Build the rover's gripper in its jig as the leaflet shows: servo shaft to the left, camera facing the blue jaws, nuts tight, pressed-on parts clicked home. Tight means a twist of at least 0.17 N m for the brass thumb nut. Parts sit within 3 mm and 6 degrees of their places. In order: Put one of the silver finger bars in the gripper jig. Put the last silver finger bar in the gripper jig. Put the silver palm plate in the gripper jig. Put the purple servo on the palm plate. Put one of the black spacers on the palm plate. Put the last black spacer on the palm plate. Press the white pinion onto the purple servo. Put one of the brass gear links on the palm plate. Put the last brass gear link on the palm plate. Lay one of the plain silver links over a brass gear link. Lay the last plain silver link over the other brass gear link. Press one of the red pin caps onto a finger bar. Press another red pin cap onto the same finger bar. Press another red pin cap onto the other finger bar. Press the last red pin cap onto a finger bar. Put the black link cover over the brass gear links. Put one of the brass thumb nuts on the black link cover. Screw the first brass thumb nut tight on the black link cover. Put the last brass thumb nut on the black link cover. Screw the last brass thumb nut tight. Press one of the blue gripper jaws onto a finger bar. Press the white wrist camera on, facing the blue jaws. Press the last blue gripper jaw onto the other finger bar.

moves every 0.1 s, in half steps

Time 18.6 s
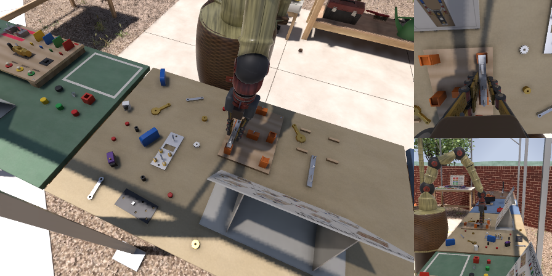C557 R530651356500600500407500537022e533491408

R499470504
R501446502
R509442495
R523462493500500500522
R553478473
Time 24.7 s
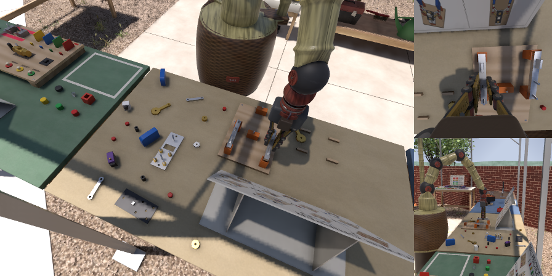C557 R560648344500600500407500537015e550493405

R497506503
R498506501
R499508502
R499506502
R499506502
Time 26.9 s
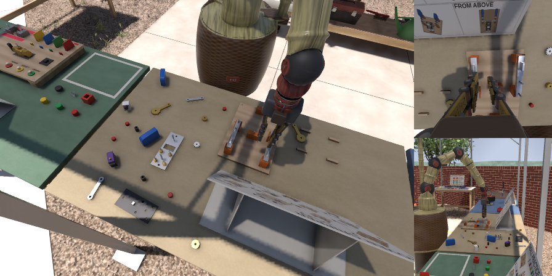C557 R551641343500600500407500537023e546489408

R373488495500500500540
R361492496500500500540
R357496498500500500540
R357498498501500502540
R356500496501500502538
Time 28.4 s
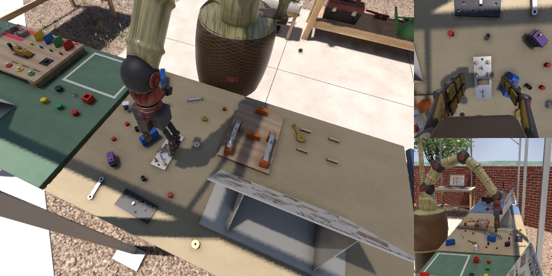C557 R468647339501600500407501537087e500500404

hold
hold
hold
hold
R504496501
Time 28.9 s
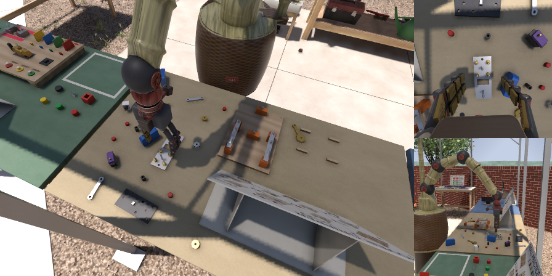C557 R468647339501600500407500537087e500500404

hold
hold
hold
R505520511500500500485
R508544519
R510564524
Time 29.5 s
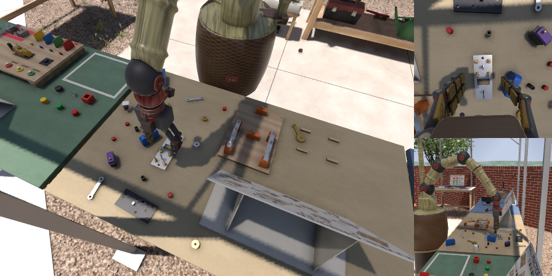C557 R469649340501600500407500537087e500502403

R508564520
R506552513
R504534505
R503514503
hold
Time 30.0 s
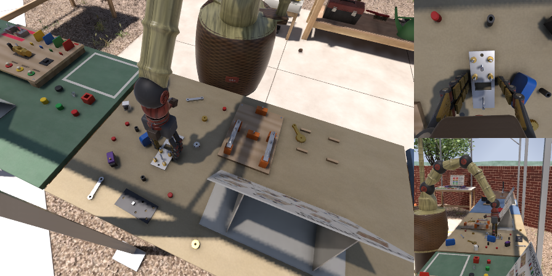C557 R470663343501600500407500537072e498509400

hold
R502496501499500502474
hold
R502496501500502500500
R501496502
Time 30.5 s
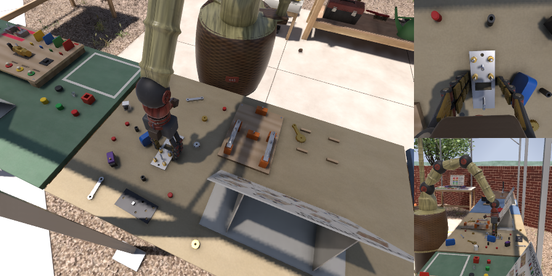C557 R471663343500600500407500538067e498509400

hold
hold
hold
hold
hold
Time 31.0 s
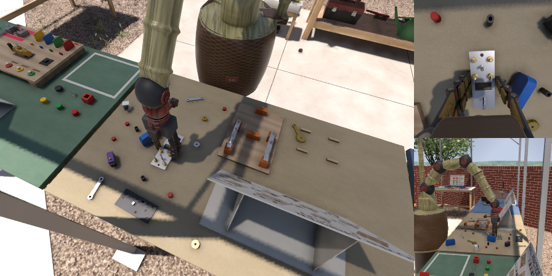C557 R470663343500600500408500538057e498509400

hold
hold
hold
R502468501
R503442503
R507430502
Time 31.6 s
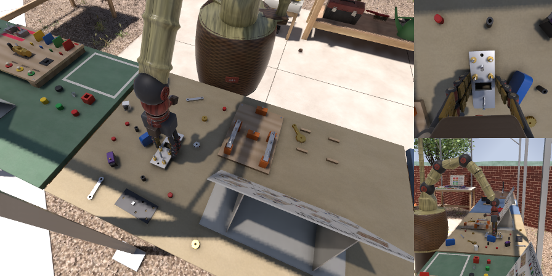C557 R470658343500600500408500538057e499505402

R519442509
R550448518
R579450526
R608452538500498500500
R622454544
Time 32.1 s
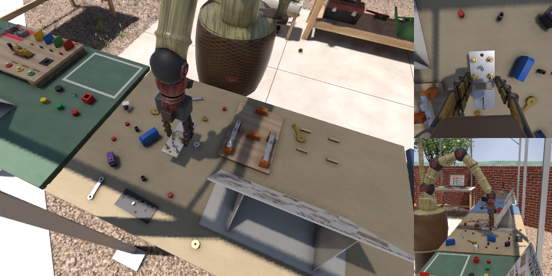C557 R485646348500600500407500538057e509493409

R629458546
R632466548
R634474547
R634480547
R634486547501498498500
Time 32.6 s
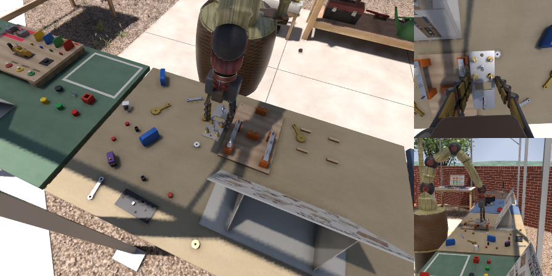C557 R518638360499600499407499538057e528482419

R634494547
R630506548
R623520548
R603528542
R576530531
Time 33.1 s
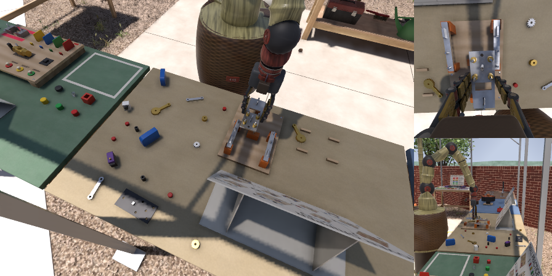C557 R549641372498600500407499537057e544481423

R543526518
R517524509
R502516501
R498510501
R498502501
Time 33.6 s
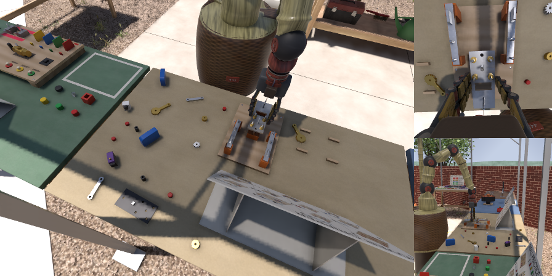C557 R555647374500600500407500537057e547484420

R499500502
R499498502
hold
hold
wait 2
R497496503
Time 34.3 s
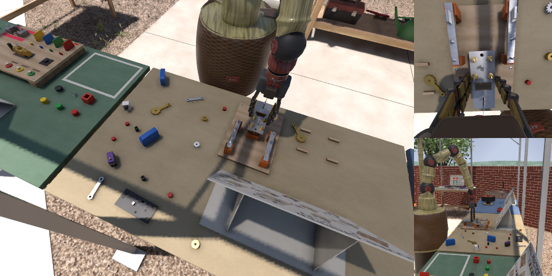C557 R555648374500600500407500537057e547485419

R495496504
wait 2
R499496502
hold
R499498502500502500500
R499502502
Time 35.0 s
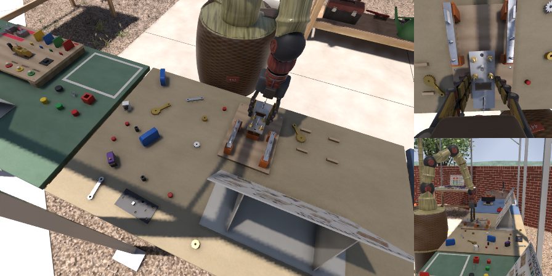C557 R555648374500600500407500538057e547485419

R499504502
R499506502
R499506502
R499508502
R498506501
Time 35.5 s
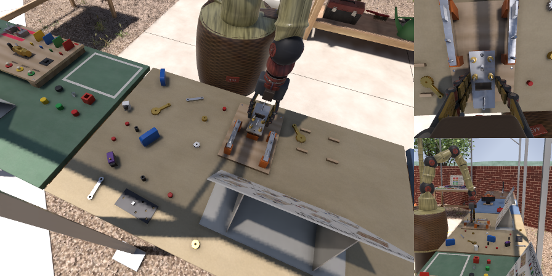C557 R555651374500600500407500538057e547486418

hold
hold
R499494502
hold
hold
R498502501
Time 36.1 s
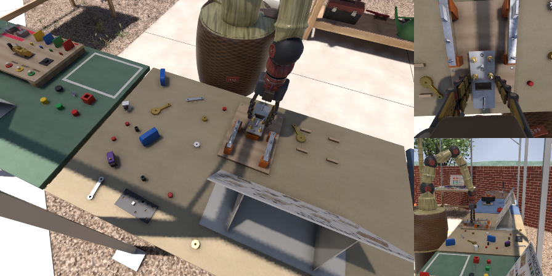C557 R555651374500600500407500538057e547487417

R498508501500500500510
R499506502500500500506
R499500502
hold
hold
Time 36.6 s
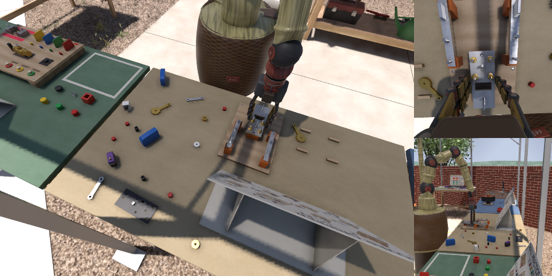C557 R555653374500600500407500538060e548488416

hold
hold
hold
R499468502
R499440502
R498426501
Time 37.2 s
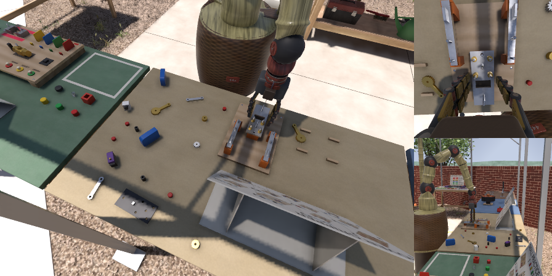C557 R555648374500600500407500538063e547484420

R493436504
R475454493500496500500
R449474482500492500485
R414490472502486499500
R388494461502484499500
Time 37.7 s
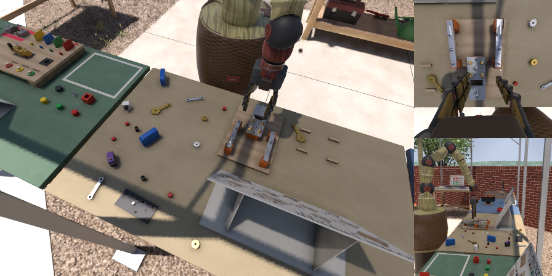C557 R546638371500600500405500532063e541479425

R374498457500480500500
R370500456499480502500
R368502459499478504500
R368502457499476504500
R367504455499474502500
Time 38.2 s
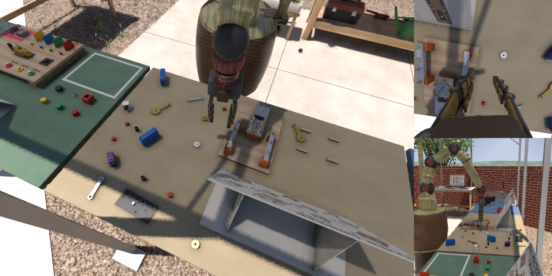C557 R514639359501600501401501514048e525483418

R369506454499474502500
R370508456499476502500
R369506454499474504500
R369506454499474504500
R369506454499474502500
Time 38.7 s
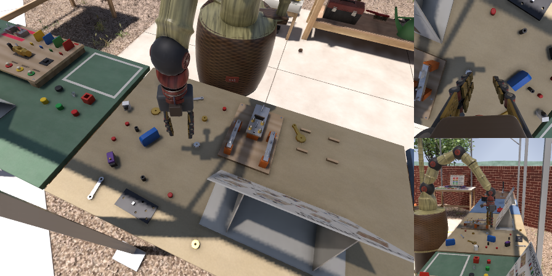C557 R484641348501600501400501494048e507492410

R370506456499476502500
R370506456499476502500
R371506456499476502500
R373506455499478502500
R378506456497480503500
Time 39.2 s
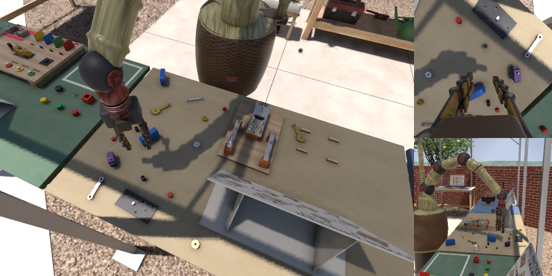C557 R447643335502600501404502471048e489506403

R385506460497480505500
R409510469499484504500
R439512477499490502500
R471508488
R493498496499498502500
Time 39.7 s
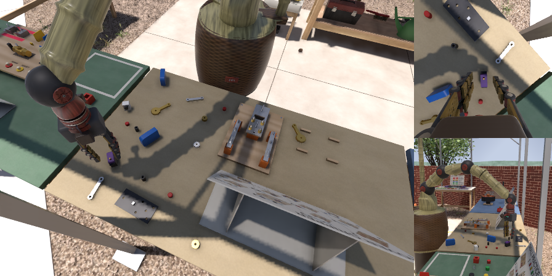C557 R426647328501600501408501460048e478520399

hold
hold
hold
hold
R504498499
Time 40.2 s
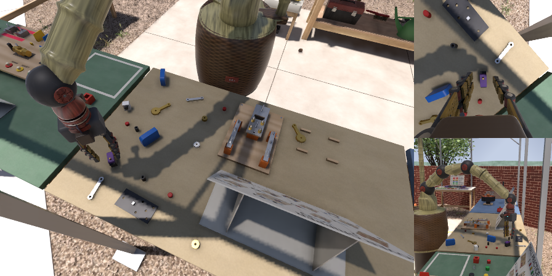C557 R426646328500600500408500460048e479520399

R506496498
hold
hold
hold
R495518516498500501486
